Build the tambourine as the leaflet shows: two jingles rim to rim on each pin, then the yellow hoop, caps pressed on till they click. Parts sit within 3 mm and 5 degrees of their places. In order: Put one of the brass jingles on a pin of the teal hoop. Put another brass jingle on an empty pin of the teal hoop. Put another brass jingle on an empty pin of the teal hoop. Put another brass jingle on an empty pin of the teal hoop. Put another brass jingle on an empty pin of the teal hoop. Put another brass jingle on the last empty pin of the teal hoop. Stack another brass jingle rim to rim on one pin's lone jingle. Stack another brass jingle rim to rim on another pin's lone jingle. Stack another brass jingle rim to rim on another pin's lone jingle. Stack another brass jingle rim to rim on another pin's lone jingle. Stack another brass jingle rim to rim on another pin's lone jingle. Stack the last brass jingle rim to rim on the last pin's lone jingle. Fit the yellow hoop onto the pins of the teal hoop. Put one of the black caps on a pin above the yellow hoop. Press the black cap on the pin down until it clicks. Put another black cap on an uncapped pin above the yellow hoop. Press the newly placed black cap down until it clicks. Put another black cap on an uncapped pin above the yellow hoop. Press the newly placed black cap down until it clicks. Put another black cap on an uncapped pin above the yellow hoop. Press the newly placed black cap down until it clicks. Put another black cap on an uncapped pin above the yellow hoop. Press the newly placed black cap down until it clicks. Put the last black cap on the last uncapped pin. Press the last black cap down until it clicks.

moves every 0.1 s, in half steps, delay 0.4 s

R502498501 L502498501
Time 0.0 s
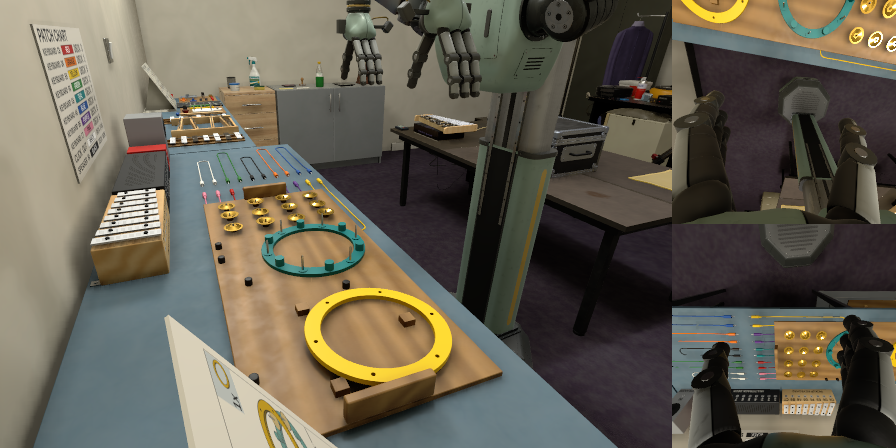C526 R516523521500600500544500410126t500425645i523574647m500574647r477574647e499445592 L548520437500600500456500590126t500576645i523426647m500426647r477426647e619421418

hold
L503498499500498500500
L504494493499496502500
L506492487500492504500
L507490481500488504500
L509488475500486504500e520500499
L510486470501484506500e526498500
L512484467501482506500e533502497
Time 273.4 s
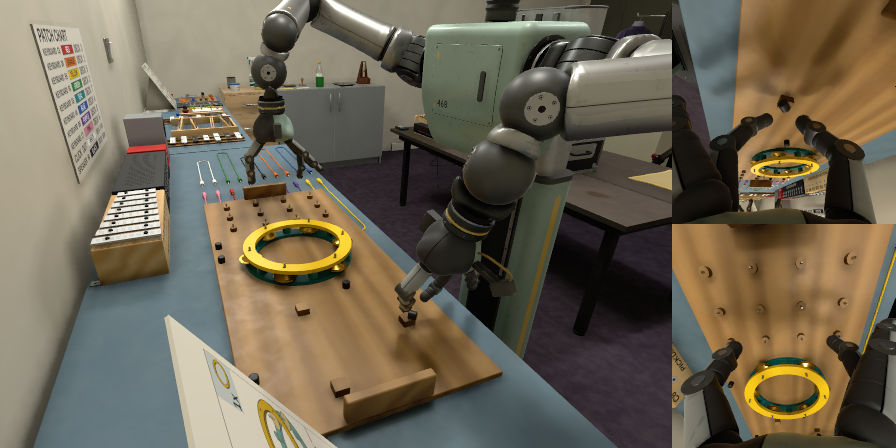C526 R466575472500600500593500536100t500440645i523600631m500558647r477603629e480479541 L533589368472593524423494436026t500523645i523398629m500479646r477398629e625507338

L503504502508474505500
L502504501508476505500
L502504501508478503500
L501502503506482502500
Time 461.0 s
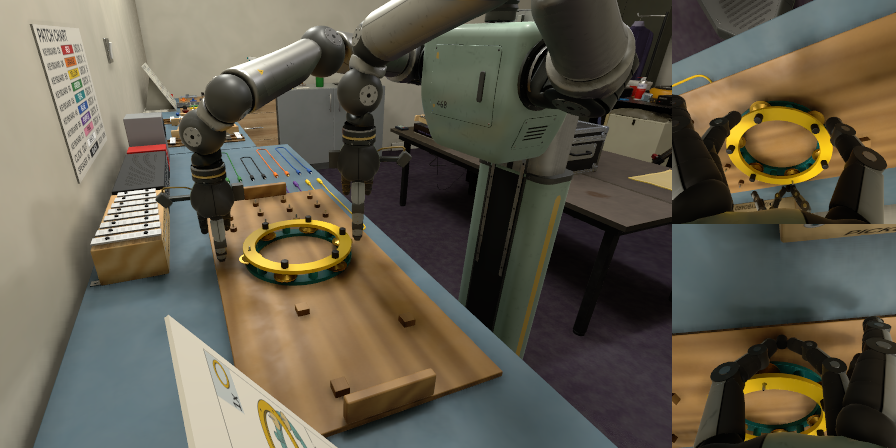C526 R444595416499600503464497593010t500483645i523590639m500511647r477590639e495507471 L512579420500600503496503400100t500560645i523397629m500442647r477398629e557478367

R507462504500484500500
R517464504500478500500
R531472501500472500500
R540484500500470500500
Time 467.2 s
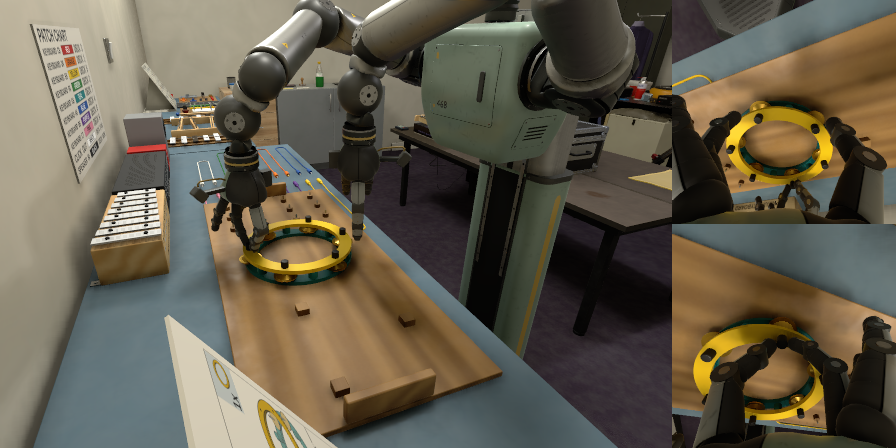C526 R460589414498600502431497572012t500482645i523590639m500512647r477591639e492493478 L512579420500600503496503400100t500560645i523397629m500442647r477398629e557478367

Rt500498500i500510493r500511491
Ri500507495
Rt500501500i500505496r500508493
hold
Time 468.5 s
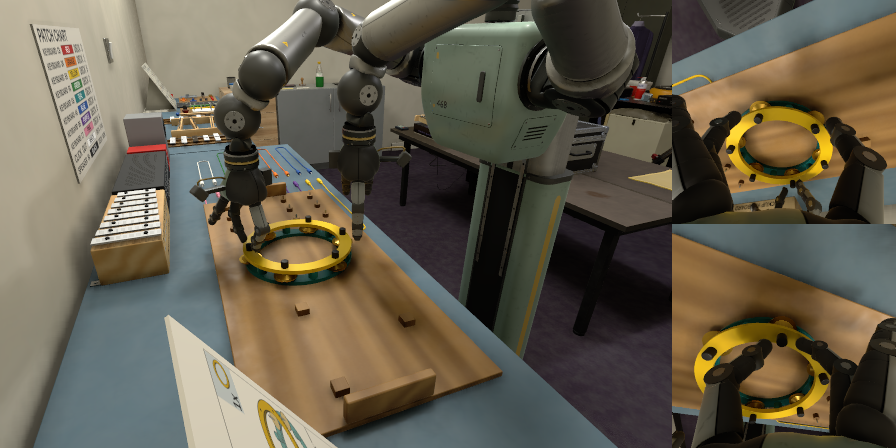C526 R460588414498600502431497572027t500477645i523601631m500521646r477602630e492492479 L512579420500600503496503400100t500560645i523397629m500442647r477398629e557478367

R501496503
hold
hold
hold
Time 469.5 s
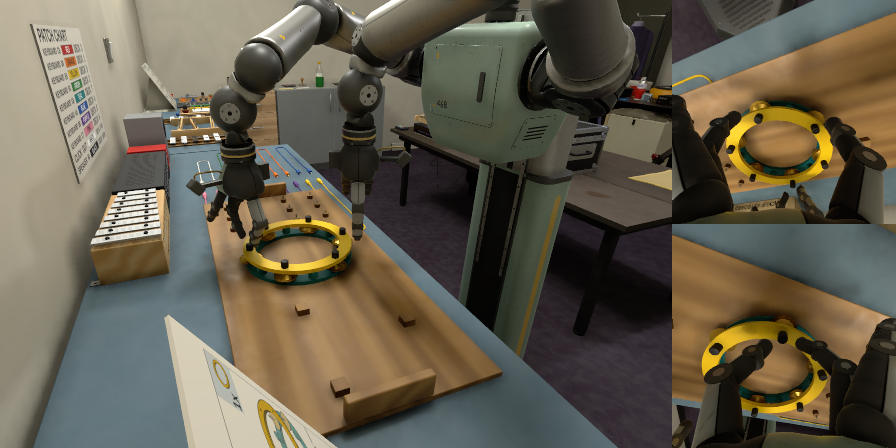C526 R459586414500600500431500572025t500478645i523601631m500520646r477601631e492491480 L512579420500600503496503400100t500560645i523397629m500442647r477398629e557478367

Rt500505500m500496500
Rt500505500m500496500
Rt500505500m500496500
Rt500505500m500495500
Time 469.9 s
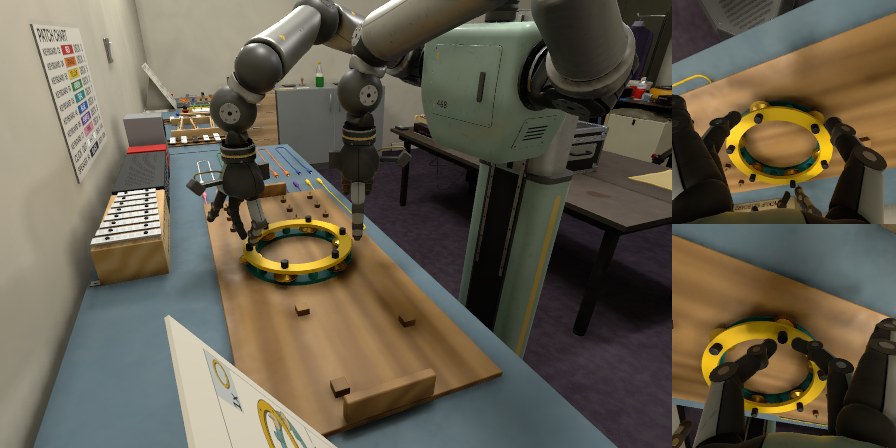C526 R459586414500600500431500572015t500483645i523600631m500516646r477600631e492491480 L512579420500600503496503400100t500560645i523397629m500442647r477398629e557478367

Rt500505500m500495500
Rt500505500m500495500
Rm500495500
Rt500504499i500502498m500494498r500502498
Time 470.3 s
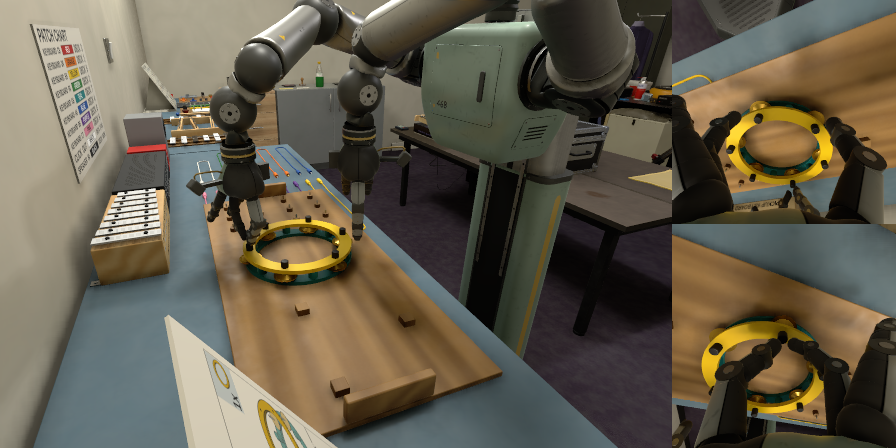C526 R459586414500600500431500572005t500489645i523600631m500511646r477600631e492491480 L512579420500600503496503400100t500560645i523397629m500442647r477398629e557478367

Rt500513494i500499500m500480490r500499500
Rt500523486i500497502m500466477r500497502
Rt500529480i500495504m500459467r500495504
Ri500495504m500459468r500495504
Ri500497503r500497502
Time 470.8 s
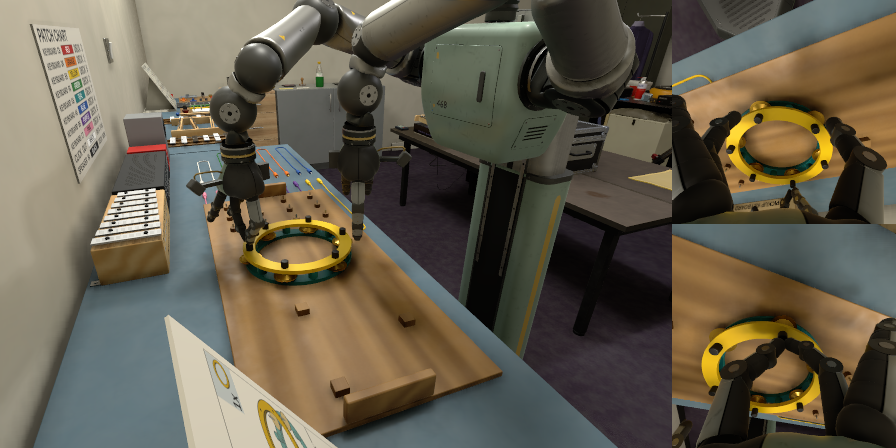C526 R459586414500600500431500572000t500492645i523600631m500507647r477600631e492491480 L512579420500600503496503400100t500560645i523397629m500442647r477398629e557478367

Rt500527482i500497502r500497502
R502500504
R502502504i500497502r500497502
R502504504i500497502r500497502
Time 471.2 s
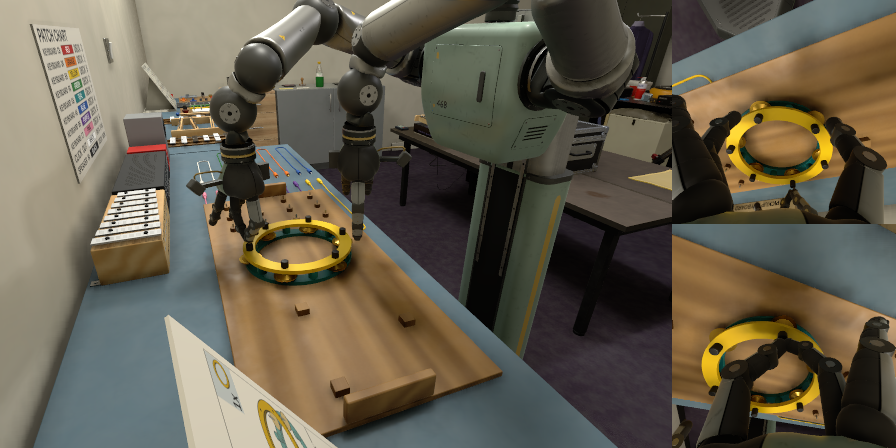C526 R459586414500600500431500572000t500495644i523593637m500506646r477593637e492491480 L512579420500600503496503400100t500560645i523397629m500442647r477398629e557478367

R502504504i500497502r500497502
R503506502
R503506502
R502510501
R502512501
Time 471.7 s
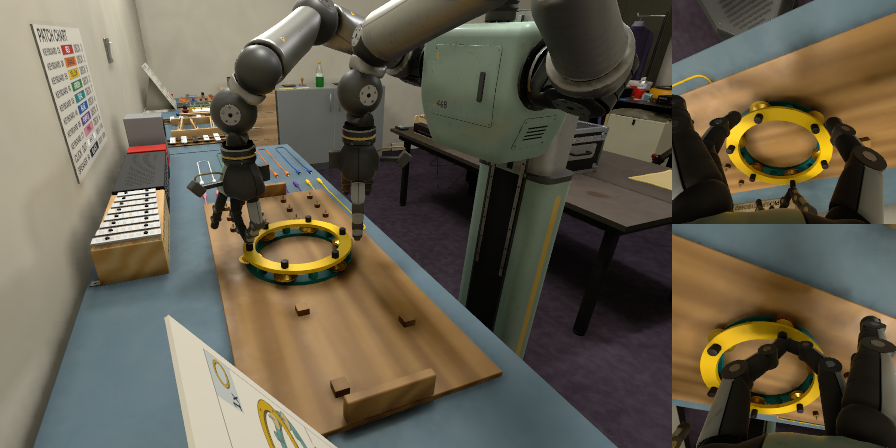C526 R459586414500600500431500572000t500495644i523588640m500506646r477588640e492491480 L512579420500600503496503400100t500560645i523397629m500442647r477398629e557478367

R503512502
R503514502
hold
hold
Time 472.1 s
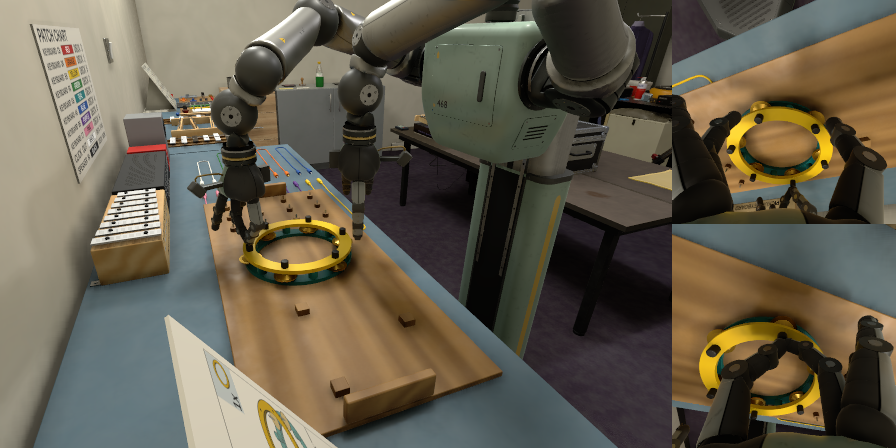C526 R459587414500600500431500572000t500495644i523587642m500506646r477587641e492492480 L512579421500600503496503400100t500560645i523397629m500442647r477398629e557478367

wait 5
R503512502
R503508502
R502504504
R502498504
R501496503
R501494503
hold
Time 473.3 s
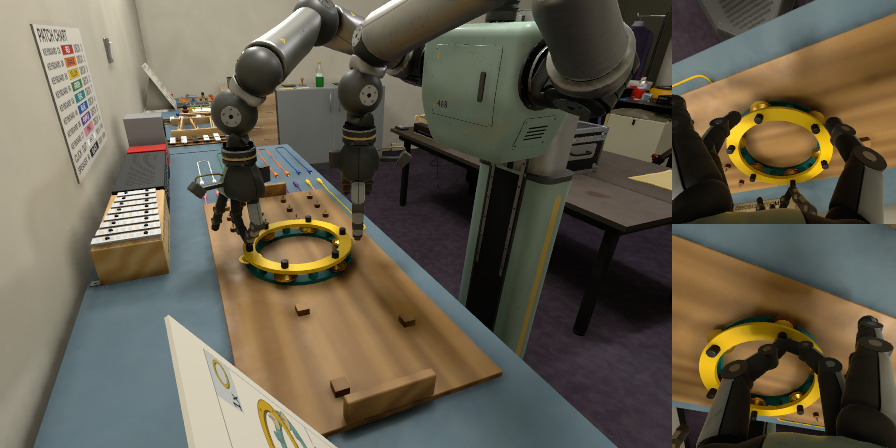C526 R459587414500600500431500572000t500495644i523587642m500506646r477587641e492492480 L512579420500600503496503400100t500560645i523397629m500442647r477398629e557478367

hold
hold
hold
Rt500523485i500502499m500463473r500502499
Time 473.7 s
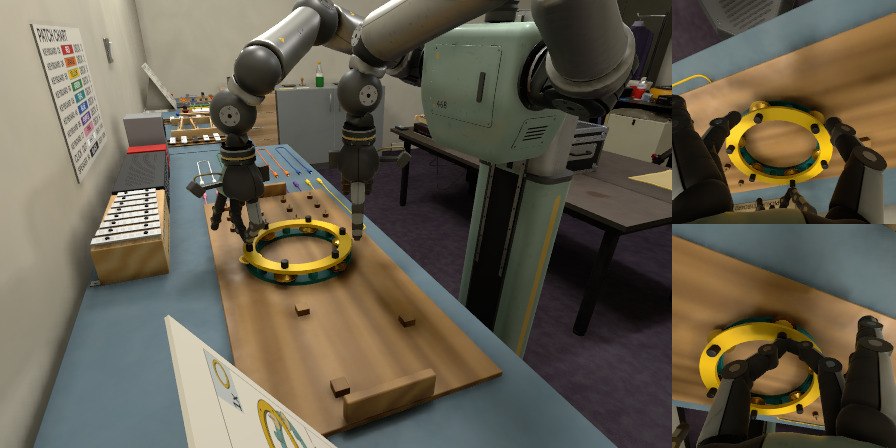C526 R459586414500600500431500572000t500495644i523587642m500506646r477587641e492492480 L512579420500600503496504400100t500560645i523397629m500442647r477398629e557478367

Rt500508494i500507495m500481488r500507495
Rt500490500i500511492m500505498r500511492
Rt500483501m500515500
Ri500508494r500508494
Rm500512502r500504497
Ri500504497r500504497
Ri500504496r500504496
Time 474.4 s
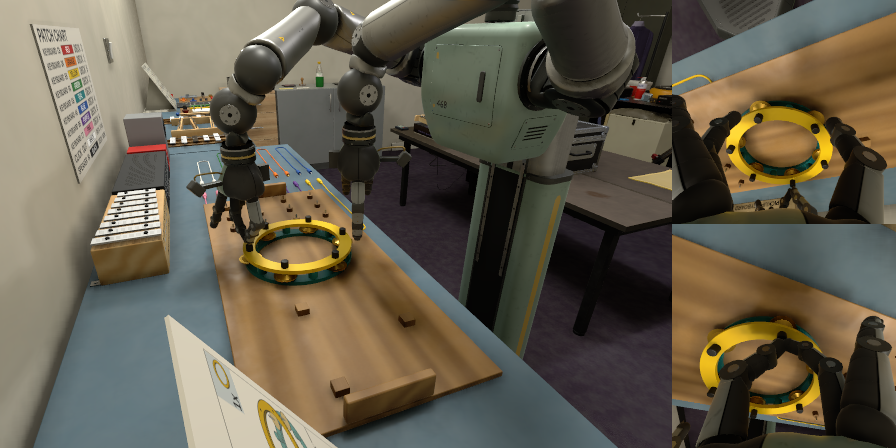C526 R459586414500600500431500572000t500493643i523591639m500506645r477591639e492491480 L512579420500600503496503400100t500560645i523397629m500442647r477398629e557478367

Ri500504496
Rr500504496
Ri500502498r500502498
Ri500505496r500505496
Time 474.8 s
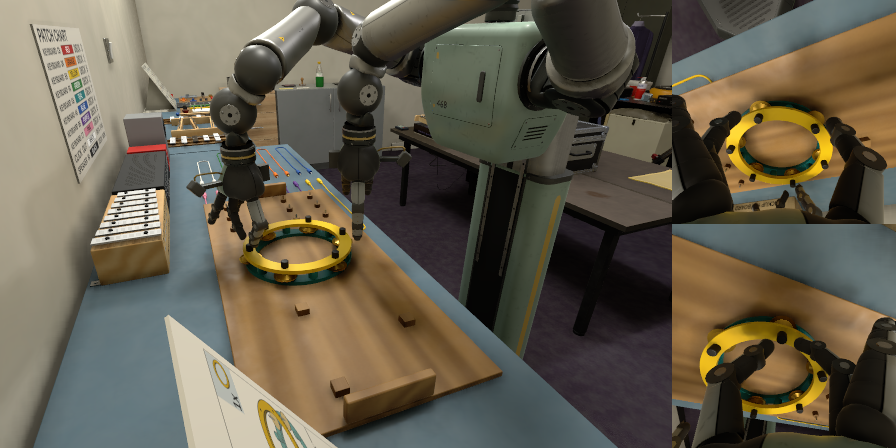C526 R459586414500600500431500572024t500478645i523598633m500520646r477598633e492491480 L512579420500600503496503400100t500560645i523397629m500442647r477398629e557478367

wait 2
R503500502
R503502502i500502498r500502498
R503508502
R502510501
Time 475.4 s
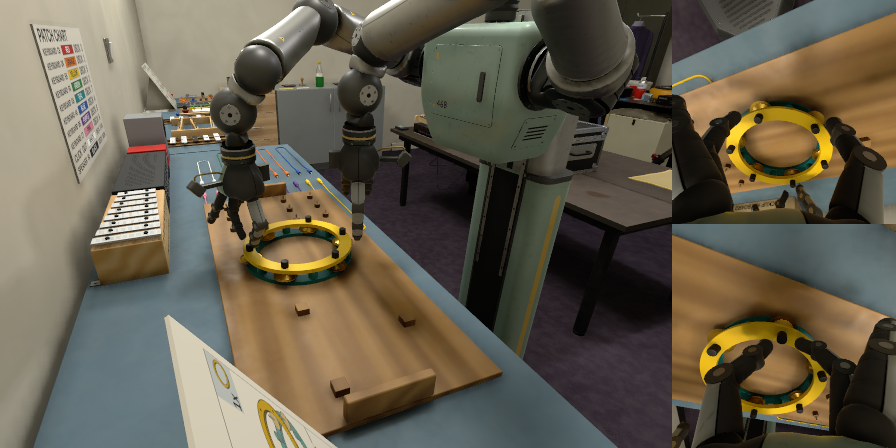C526 R459586414500600500431500572025t500478645i523600631m500520646r477600631e492491480 L512579420500600503496503400100t500560645i523397629m500442647r477398629e557478367

R501510503i500502498r500502498
R502510504i500503497
R502508504r500503497
R502504501
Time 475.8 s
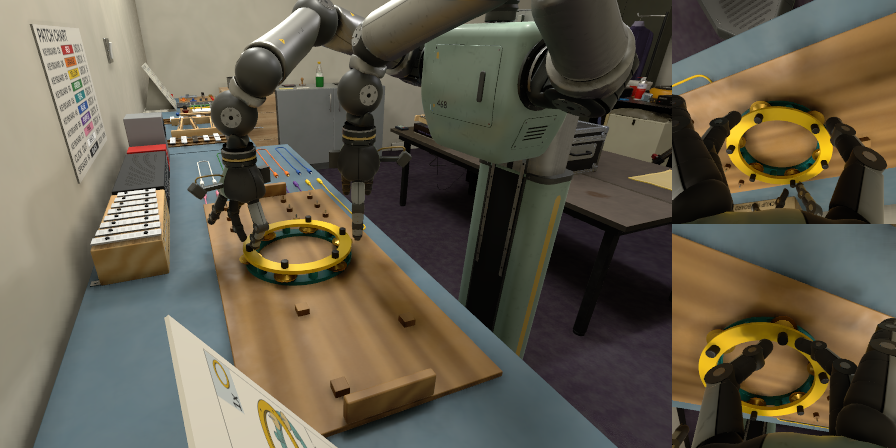C526 R460588414500600500431500572025t500478645i523601631m500520646r477601631e492492480 L512579420500600503496503400100t500560645i523397629m500442647r477398629e557478367

R502502501
hold
hold
hold
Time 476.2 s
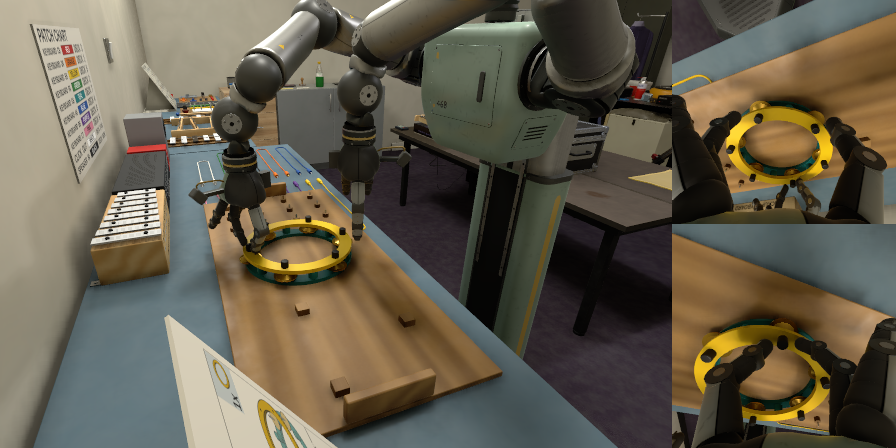C526 R460590414500600500431500572025t500478645i523601631m500520646r477601631e491493480 L512579420500600503496503400100t500560645i523397629m500442647r477398629e557478367

hold
Rt500503500i500502498m500497500r500502498
Rt500504500m500496500
hold
Rt500504500m500496500
Rt500504500m500496500
Rt500504500m500496500
Rt500504500m500496500
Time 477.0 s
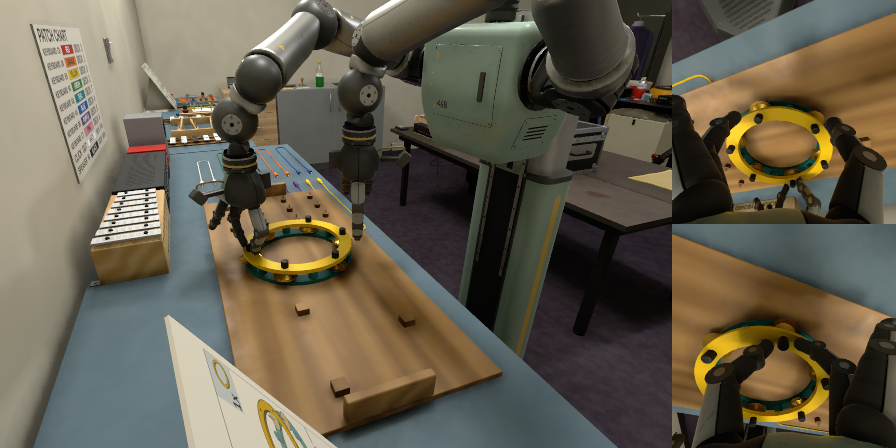C526 R460590414500600500431500572023t500479645i523600631m500519646r477600631e491494479 L512579420500600503496503400100t500560645i523397629m500442647r477398629e557478367

Rt500504500m500496500
Rt500501500m500499500
Rt500503498i500501499m500494497r500501499
Rt500505498i500497502m500490496r500497502
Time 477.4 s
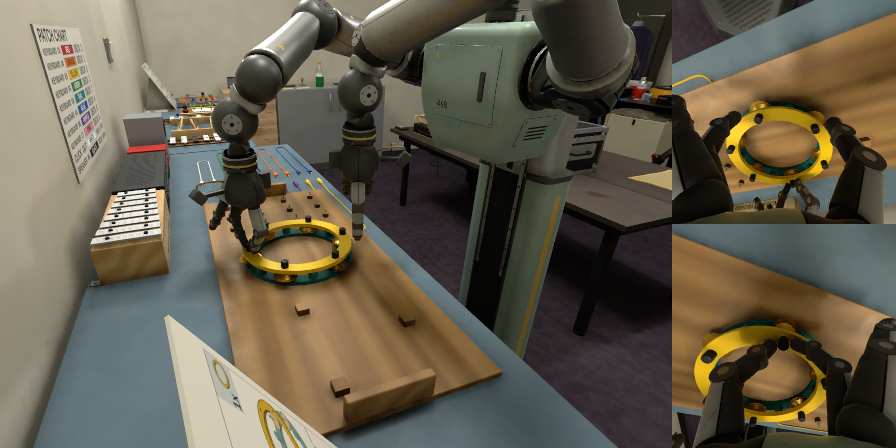C526 R460590414500600500431500572013t500483645i523600632m500514646r477600632e491494479 L512579420500600503496503400100t500560645i523397629m500442647r477398629e557478367

Ri500494505m500491496r500494505
Rt500506498i500493505m500491497r500494505
Ri500495503r500496503
Ri500496502r500496502
Ri500494504r500497502
Ri500493504r500497502
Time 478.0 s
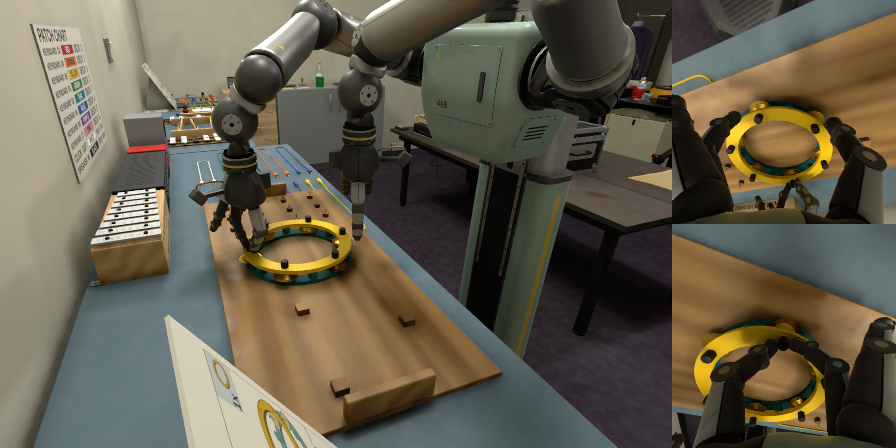C526 R460590414500600500431500572010t500484644i523595636m500512646r477595636e491494479 L512579420500600503496503400100t500560645i523397629m500442647r477398629e557478367

R501498503i500493504r500495503
R501496503i500496502r500496502
R501494503t500506498i500496502
Ri500496502r500497501
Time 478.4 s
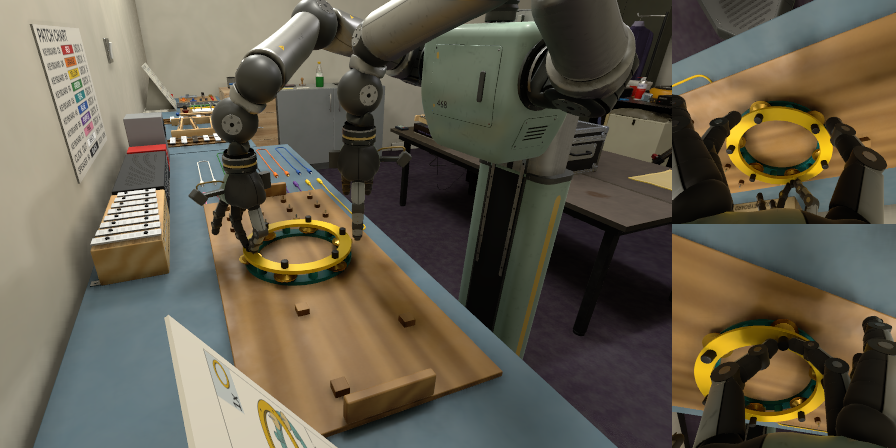C526 R460590414500600500431500572010t500484644i523589639m500512646r477589639e491494479 L512579420500600503496503400100t500560645i523397629m500442647r477398629e557478367

R503494502r500496502
hold
Ri500498501r500495502
R501496503
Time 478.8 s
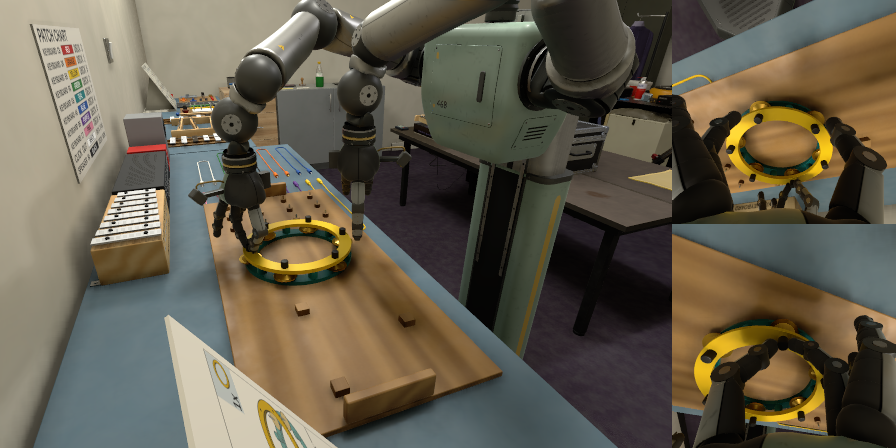C526 R460590414500600500431500572010t500484644i523583643m500512646r477585642e491494479 L512579420500600503496503400100t500560645i523397629m500442647r477398629e557478367

hold
hold
hold
hold
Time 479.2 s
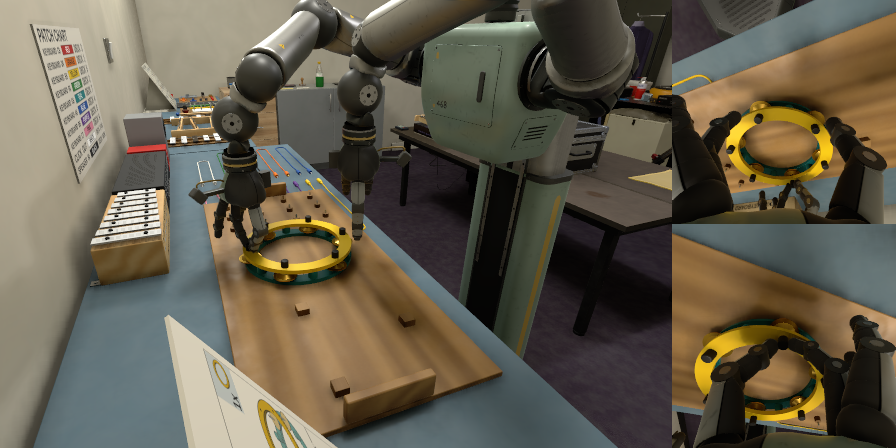C526 R460590414500600500431500572010t500484645i523579645m500512646r477579644e491493479 L512579420500600503496503400100t500560645i523397629m500442647r477398629e557478367

R501498503
hold
R502500501
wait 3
Rt500503499m500496498
Rt500500499m500499500
Rt500499500m500501500
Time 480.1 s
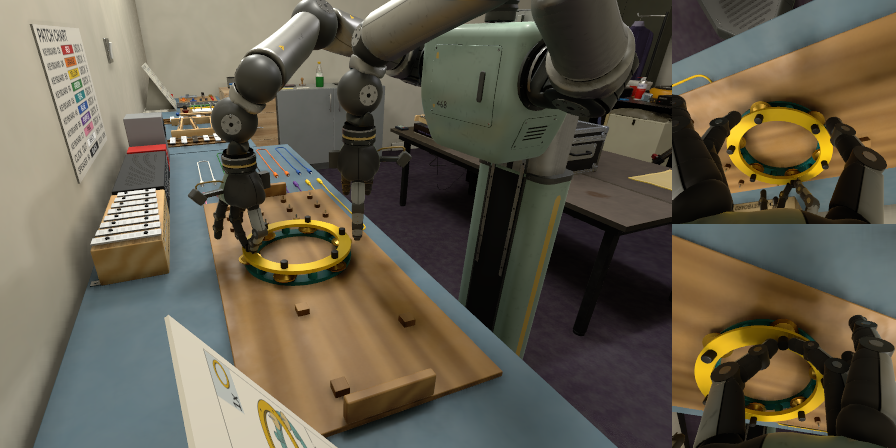C526 R459590414500600500431500572011t500484645i523579645m500513647r477578645e492494479 L512579420500600503496503400100t500560645i523397629m500442647r477398629e557478367

Rt500499500
Rt500499500m500501500
R502498504t500498500m500501500
Rt500495500i500502499m500505500r500502499
Rt500493500i500512493m500508500r500512494
Ri500517490r500517490
Rt500497500i500518488r500516490
Ri500513491r500513491
Ri500509493r500509493
Rr500506495
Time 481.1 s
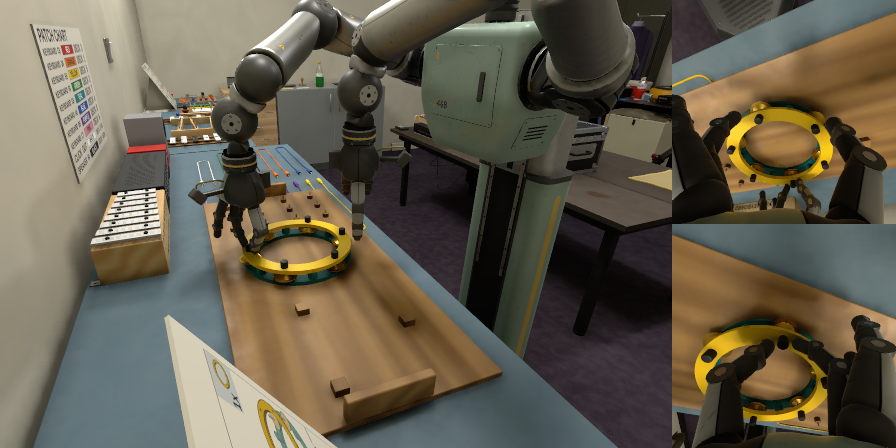C526 R459590414500600500431500572022t500479645i523584642m500519647r477584642e491493479 L512579420500600503496503400100t500560645i523397629m500442647r477398629e557478367

Rr500503497
Ri500501499
hold
hold
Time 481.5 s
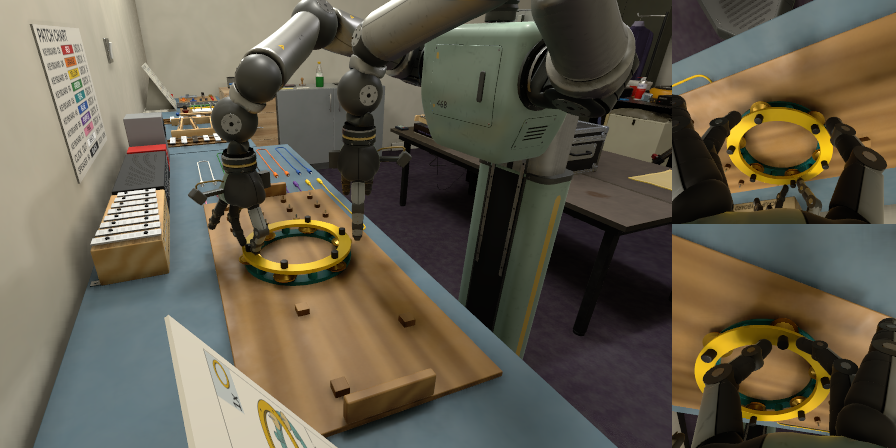C526 R459590414500600500431500572028t500477645i523601631m500522647r477600632e491493479 L512579420500600503496503400100t500560645i523397629m500442647r477398629e557478367

R501486503i500502498
R502476504i500502498
R502470504
R503472502
R502482501
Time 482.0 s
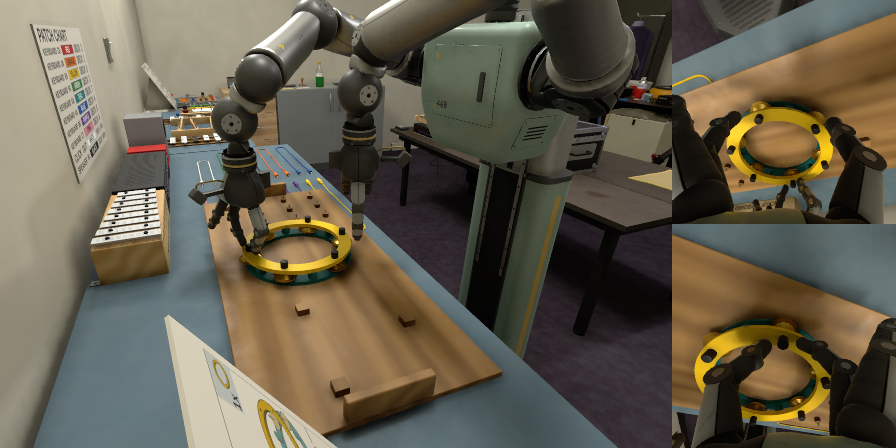C526 R460590414500600500431500572028t500477645i523601631m500522647r477602629e491494479 L512579420500600503496503400100t500560645i523397629m500442647r477398629e557478367

hold
hold
Ri500503497
R502498504t500498500m500502500 Lt500501500m500499500
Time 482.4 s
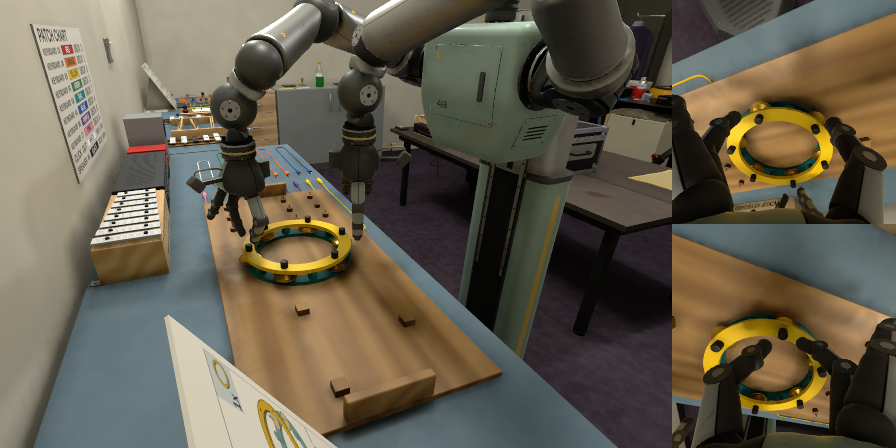C526 R460584414500600500431500572028t500477645i523601631m500522647r477602629e492490480 L512579420500600503496503400100t500560645i523397629m500442647r477398629e557478367

R502496504500502500500t500495500m500505500 L502498501t500505500m500495500
R501492503500504500500t500491500m500509500 L503496499500502500500t500508500m500492500
R501486503500506500500t500489500m500511500 L504496493500504500500t500510500m500489500
R501480503500510500500t500488500m500512500 L505496489500506500500t500509501m500489500
R501476503500514500500t500487500m500512500 L504494486500508500500t500509500m500492500
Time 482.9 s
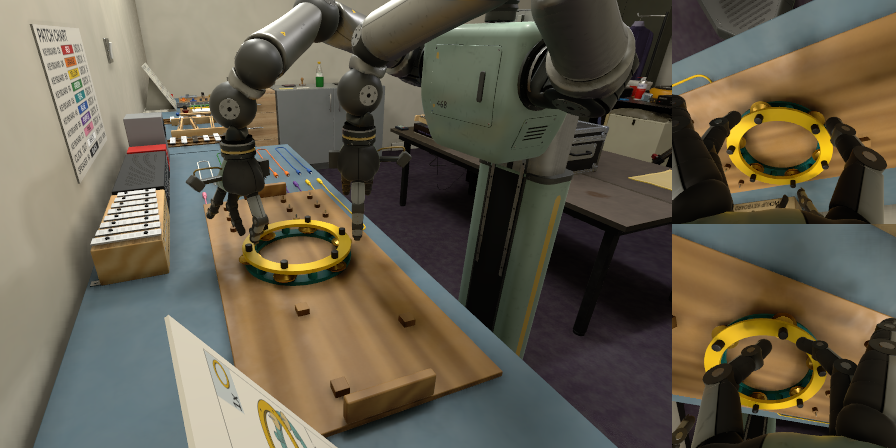C526 R460584414500600500431500572028t500476645i523601631m500522647r477602629e492490480 L512579420500600503496503400100t500560645i523397629m500442647r477398629e557478367

R501472506500518500500t500487500m500512500 L505494482500508500500
R499472516500520500500t500487500m500512500 L506494480500510500500t500504499
R497474527500522500500t500487500m500512500e486498517 L507494478500512500500
R494482534500524500500t500487500m500512500e481500526 L509492475497514501500
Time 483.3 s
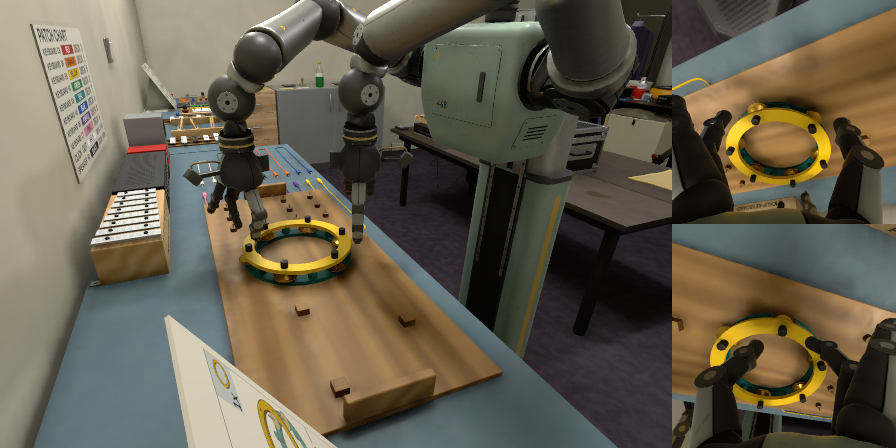C526 R459581414500600500435500576051t500465645i523601631m500534647r477602629e493489480 L513579418501600504492504400124t500571646i523397629m500429647r477398629e558477366

R490488541500526500500t500487500m500512500 L508492472497514501500
R490490546500528500500t500486500m500512500 L508490469500516500500
R490492548501530498500t500487500m500512500e483490537 L509490468500516500500
R491492551503532499500t500488500m500512499e486486536 L510490466500516500500
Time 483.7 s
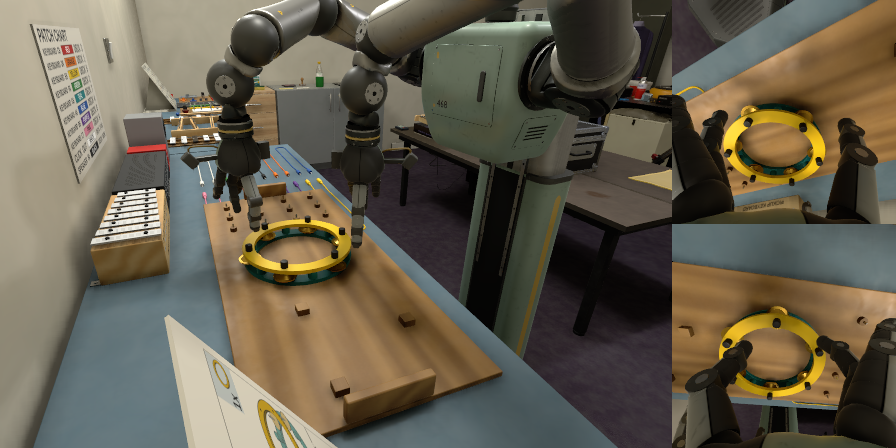C526 R459575417500600500448500585079t500451645i523601631m500548647r477602629e491487483 L514578413501600504484504401126t500575645i523397629m500426647r477398629e562477363

R491492551502532501500t500487499m500512499e485490538 L510490466500516500500
R491494551500532500500t500493501m500510500e483496541 L510490466500518500500
R487494553500532500500t500496501m500506500e487494539 L510490466498518499500
R486494555500534500500t500496500e492488538 L510488466498518499500
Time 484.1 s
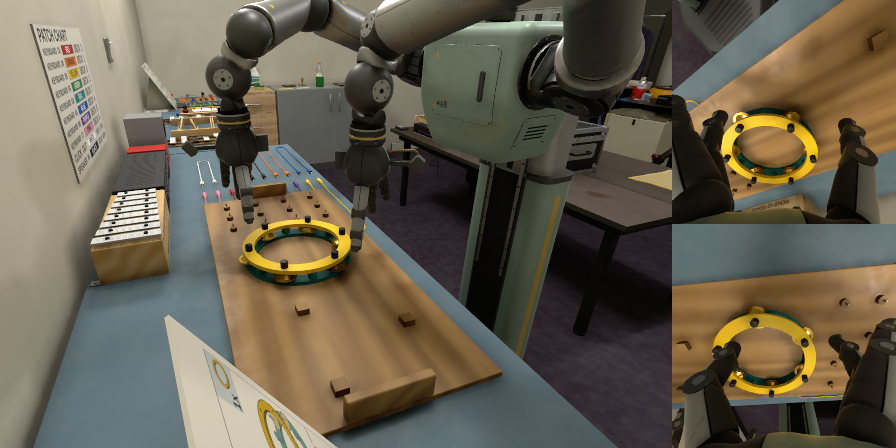C526 R456574427500600501468499595108t500437645i523601631m500562647r477602629e487485492 L516576406501600503473503404126t500575645i523397629m500426647r477398629e567476360

R488496552501534498500e491492537 L510488466500518500500
R490494553503532499500 L509490463500518500500
R490494553502532501500 L508490465499516502500
R490494553500532500500 L509492468499516502500
